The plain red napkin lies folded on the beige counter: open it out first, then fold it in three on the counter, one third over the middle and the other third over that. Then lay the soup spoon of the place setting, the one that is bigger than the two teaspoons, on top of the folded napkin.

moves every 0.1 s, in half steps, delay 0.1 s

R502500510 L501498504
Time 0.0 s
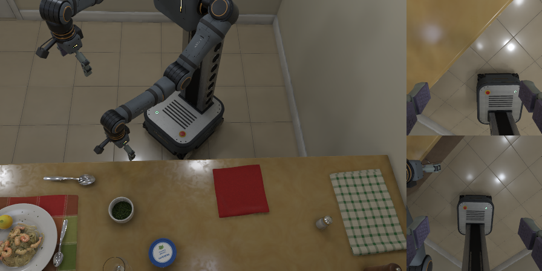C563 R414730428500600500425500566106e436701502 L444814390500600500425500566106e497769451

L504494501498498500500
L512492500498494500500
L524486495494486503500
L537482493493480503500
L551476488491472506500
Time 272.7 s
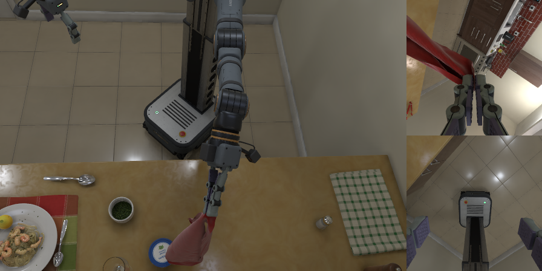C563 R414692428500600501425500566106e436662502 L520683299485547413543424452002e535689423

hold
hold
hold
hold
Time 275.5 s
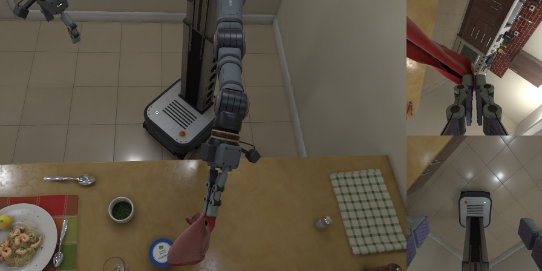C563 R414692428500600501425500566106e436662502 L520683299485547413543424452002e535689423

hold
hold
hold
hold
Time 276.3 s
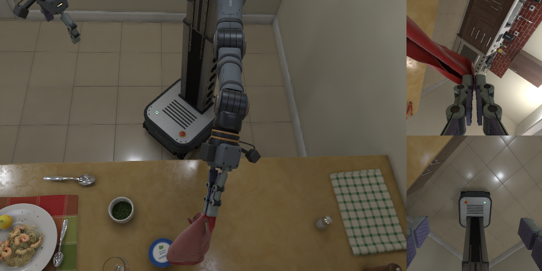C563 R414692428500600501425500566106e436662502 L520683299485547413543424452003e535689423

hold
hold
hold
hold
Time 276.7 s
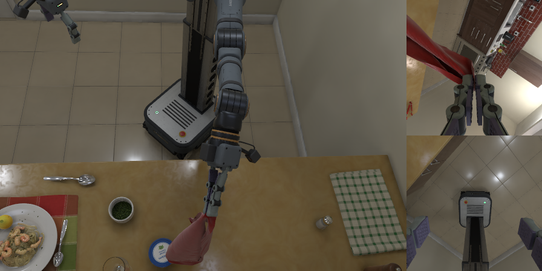C563 R414692428500600501425500566106e436662502 L520683299485547413543424452003e535689423

hold
hold
hold
hold
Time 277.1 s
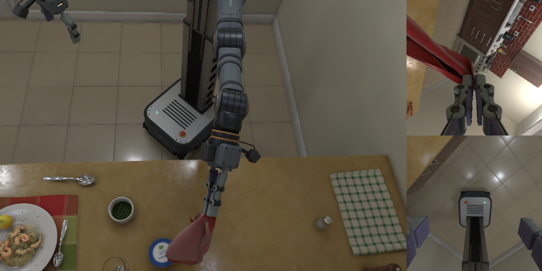C563 R414692428500600501425500566106e436662502 L520683299485547413543424452003e535689423

hold
hold
hold
hold
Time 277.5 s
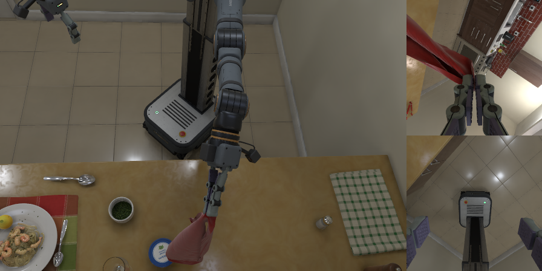C563 R414692428500600501425500566106e436662502 L520683299485547413543424452002e535689423

hold
hold
hold
hold
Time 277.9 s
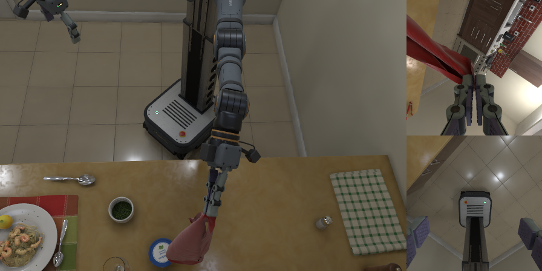C563 R414692428500600501425500566106e436662502 L520683299485547413543424452002e535689423

hold
hold
hold
hold
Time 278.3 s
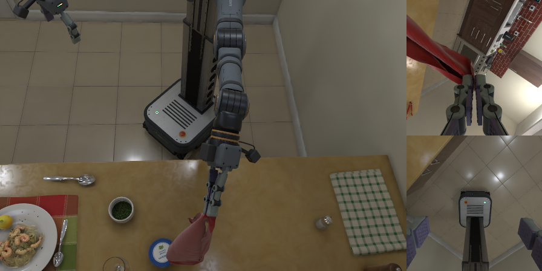C563 R414692428500600501425500566106e436662502 L520683299485547413543424452002e535689423

hold
hold
hold
hold
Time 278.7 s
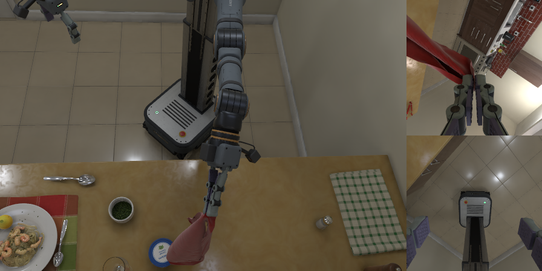C563 R414692428500600501425500566106e436662502 L520683299485547413543424452002e535689423

hold
L502502512502498502500
L505506513507496505500
L510514518512494510500
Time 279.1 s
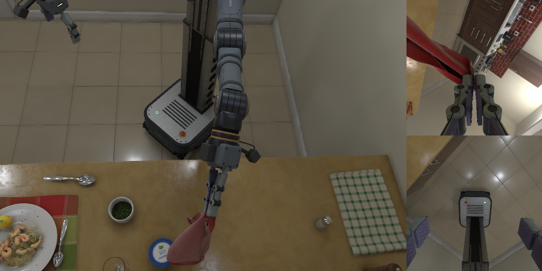C563 R414692428500600501425500566106e436662502 L520683299485547413543424451002e535689423

L515522524517494513500
L520530529520492517500
L525540534524492518500
L528546537527494513500
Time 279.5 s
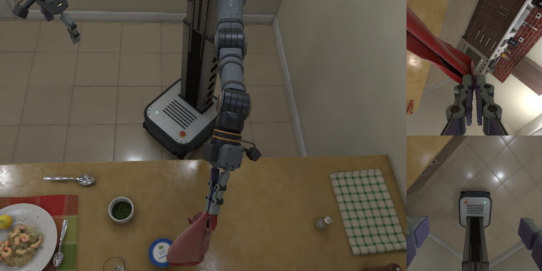C563 R413692428500600501425500566106e436662502 L521686301485552416548430448002e536690423

L530550541532496506500
L533556543535498499500
L533558547536500495500
L536562548535500493500
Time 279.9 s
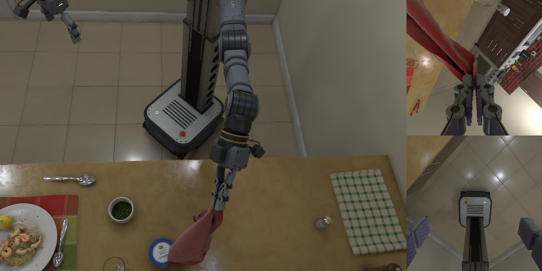C563 R414692428500600501425500566106e436662502 L526694305484564424553441439003e539691423

L538564550535500491500
L540566551533500494500
L541566555531500494500
L544566559529500494500
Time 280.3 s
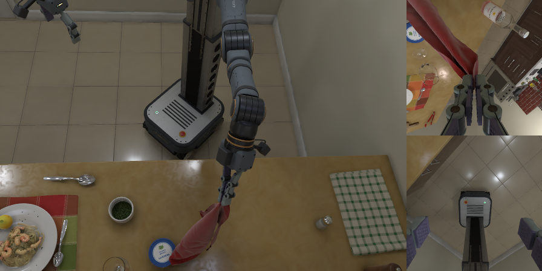C563 R413692428500600501425500566106e436662502 L531704311487577437551451430003e541691423

L547568562527500495500
L547568562527500495500
L549568562527500495500
L546568560526500495500
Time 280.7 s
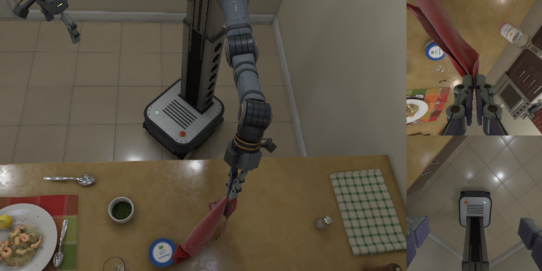C563 R414692428500600501425500566106e436662502 L538714319489585449550460423003e546697424

L546566560524500495500
L544566561522500496500
L546566560520500496500
L546566560520500496500
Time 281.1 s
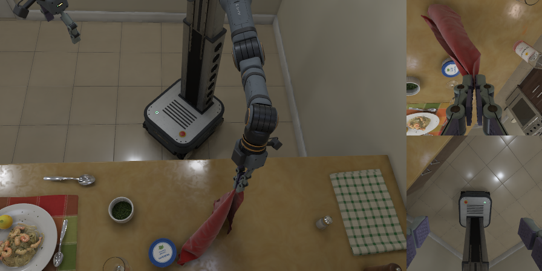C563 R414692428500600501425500566106e436662502 L545724327492591460549469419003e553703426

L546566558518500497500
L546566558518500497500
L544566559518500497500
L544566559518500497500
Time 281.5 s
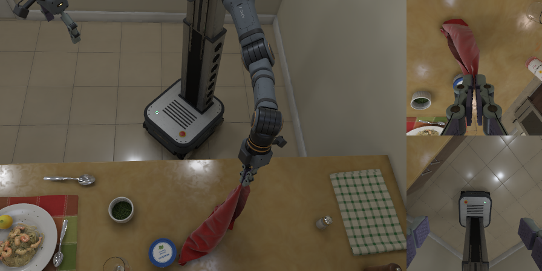C563 R414692428500600501425500566106e436662502 L551735335494595468549475416002e562708430

L544566559518500497500
L544566559518500499500
L546566558520500498500
L546566558520500496500
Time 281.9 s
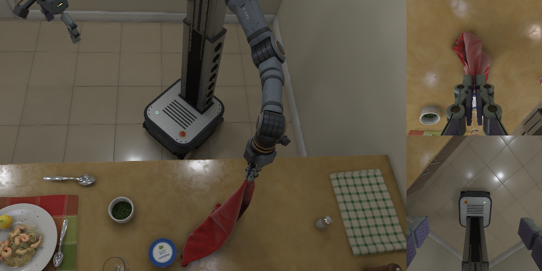C563 R414692428500600501425500566106e436662502 L558745343496597477548482414003e571710435

L548566560517500495500
L546566558517500495500
L546564558517500495500
L546564558517500495500
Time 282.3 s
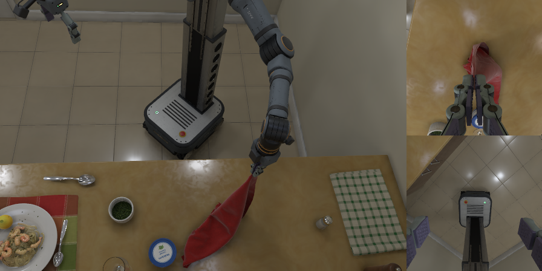C563 R414692428500600501425500566106e436662502 L565756350498599486548489413002e578710439

L546564558517500495500
L546566560517500493500
L546564560515500493500
L545564563515500493500
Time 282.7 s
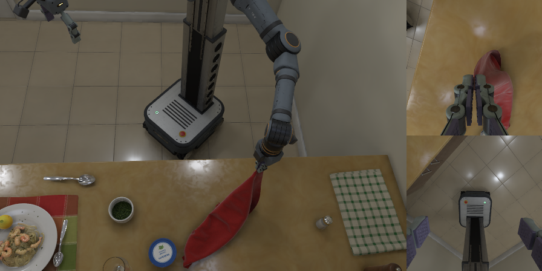C563 R414692428500600501425500566106e436662502 L572766358501600495548495412002e583708442

L545564563515500495500
L544564561515500495500
L544564561513500495500
L544564559
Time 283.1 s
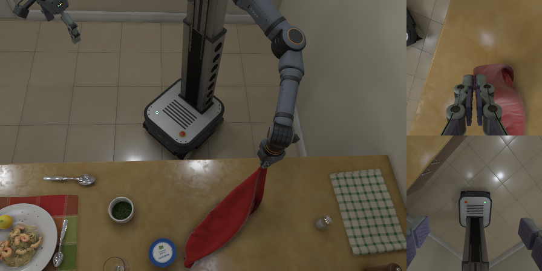C563 R414692428500600501425500566106e436662502 L578777366504600503548501412002e587707445

L544564559
L542562559
L542562559e517448503
L540562559e510456498
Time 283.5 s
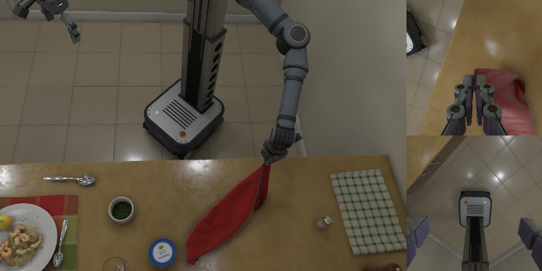C563 R414692428500600501425500566106e436662502 L585787374506600507548503412002e590703447

L540564558
L539568556
L537568552
L534566548
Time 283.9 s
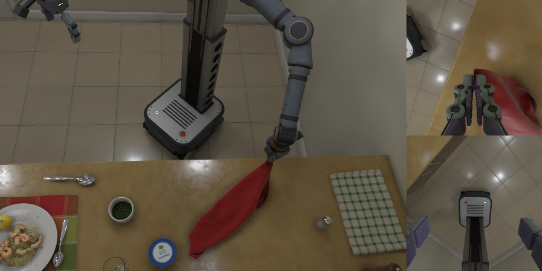C563 R414692428500600500425500566106e436662502 L591798381506600507548503412002e592698448

L528558541
L523546534
L515534526
L510520518
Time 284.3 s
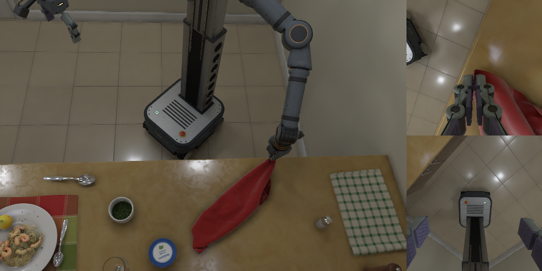C563 R414692428500600500425500566106e436662502 L596808387505600507548503412002e594706452

hold
hold
hold
hold
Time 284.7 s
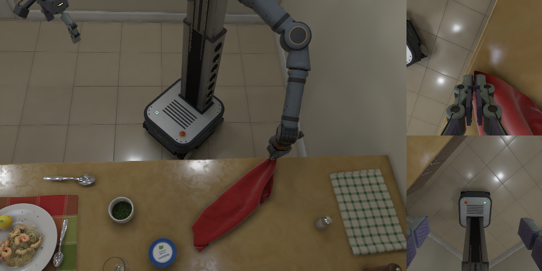C563 R414692428500600500425500566106e436662502 L597811389505600507548503412003e594709453

hold
hold
hold
L499494504
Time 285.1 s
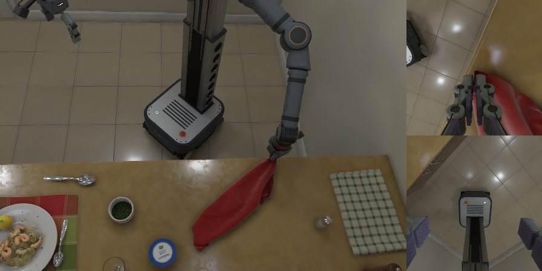C563 R414692428500600500425500566106e436662502 L597811389506600507548503412002e594709454

L498494502
hold
hold
hold
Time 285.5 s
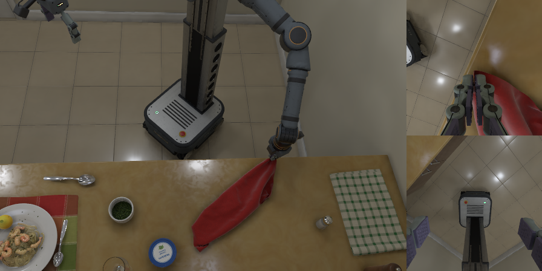C563 R414692428500600500425500566106e436662502 L597811388506600507548503412003e594709453

hold
hold
hold
hold
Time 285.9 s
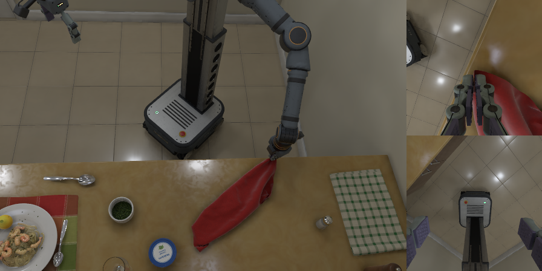C563 R414692428500600500425500566106e436662502 L597811388506600507548503412002e594709453

hold
hold
hold
hold
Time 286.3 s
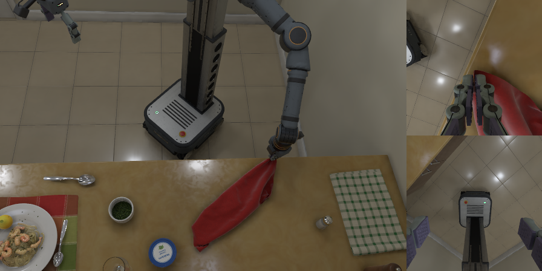C563 R414692428500600500425500566106e436662502 L597811388506600507548503412003e594709453

hold
hold
hold
hold
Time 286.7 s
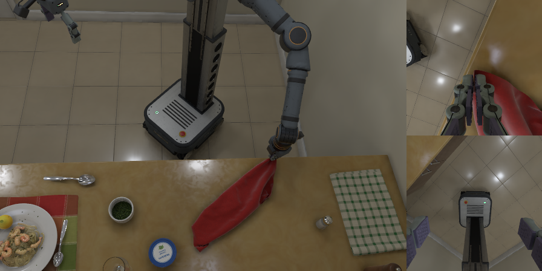C563 R414692428500600500425500566106e436662502 L597811388506600507548503412002e594709453

hold
hold
hold
hold
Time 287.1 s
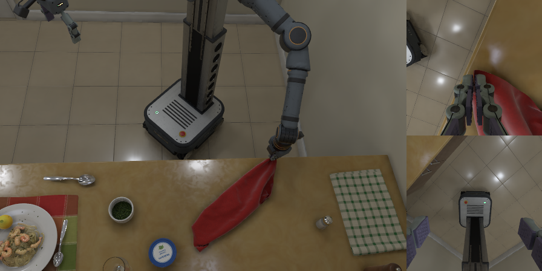C563 R414692428500600500425500566106e436662502 L597811388506600507548503412003e594709453

hold
hold
hold
hold
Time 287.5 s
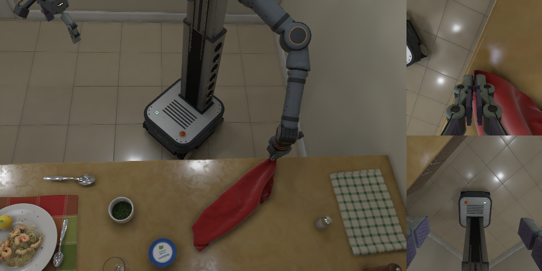C563 R414692428500600500425500566106e436662502 L597811388506600507548503412002e594709453

hold
hold
hold
hold
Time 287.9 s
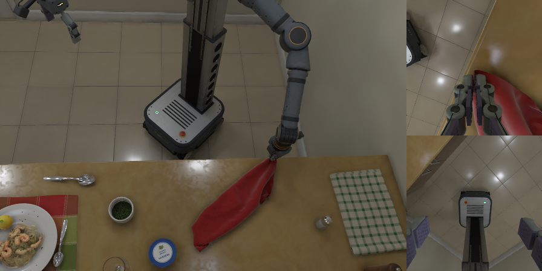C563 R414692428500600500425500566106e436662502 L597811388506600507548503412003e594709453

hold
hold
hold
hold
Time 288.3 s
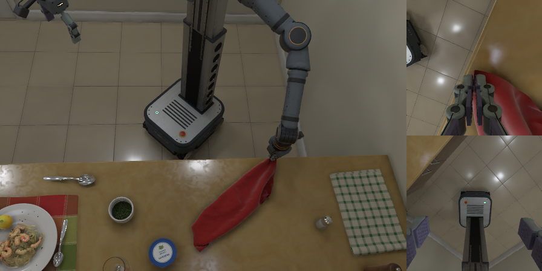C563 R414692428500600500425500566106e436662502 L597811388506600507548503412002e594709453

hold
hold
hold
hold
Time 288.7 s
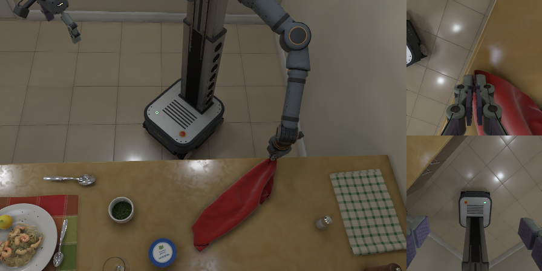C563 R414692428500600500425500566106e436662502 L597811388506600507548503412003e594709453

hold
hold
hold
hold
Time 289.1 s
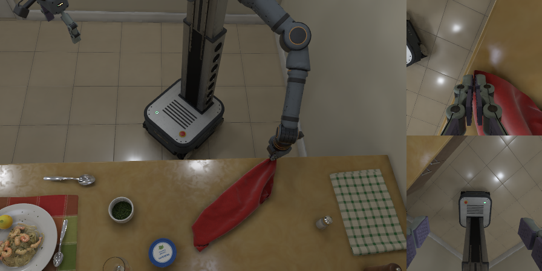C563 R414692428500600500425500566106e436662502 L597811388506600507548503412002e594709453

hold
hold
hold
hold
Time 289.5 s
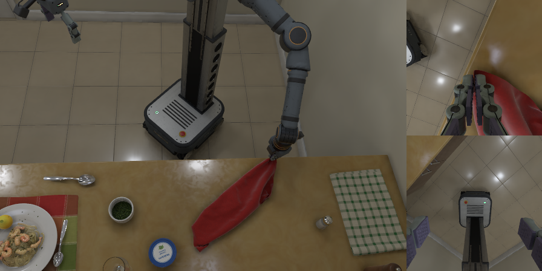C563 R414692428500600500425500566106e436662502 L597811388506600507548503412003e594709453

hold
hold
hold
hold
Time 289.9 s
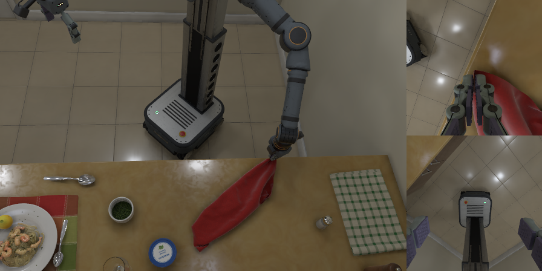C563 R414692428500600500425500566106e436662502 L597811388506600507548503412002e594709453

hold
hold
hold
hold
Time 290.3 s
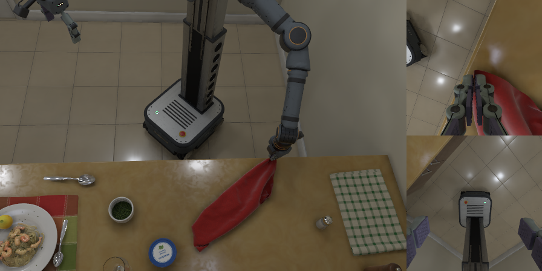C563 R414692428500600500425500566106e436662502 L597811388506600507548503412002e594709453

hold
hold
hold
hold
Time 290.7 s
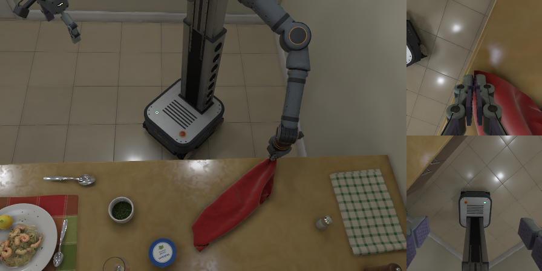C563 R414692428500600500425500566106e436662502 L597811388506600507548503412002e594709453

hold
hold
hold
hold
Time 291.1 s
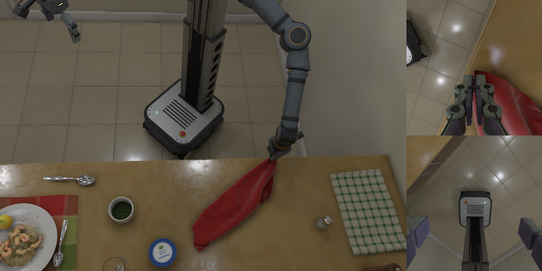C563 R414692428500600500425500566106e436662502 L597811388506600507548503412002e594709453

hold
hold
hold
hold
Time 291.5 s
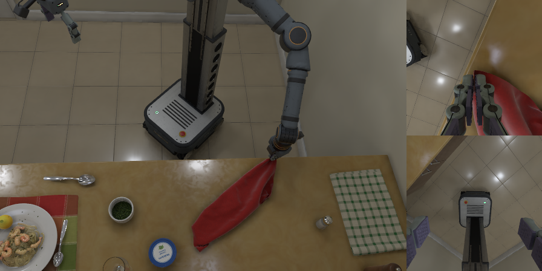C563 R414692428500600500425500566106e436662502 L597811388506600507548503412002e594709453

hold
hold
hold
hold
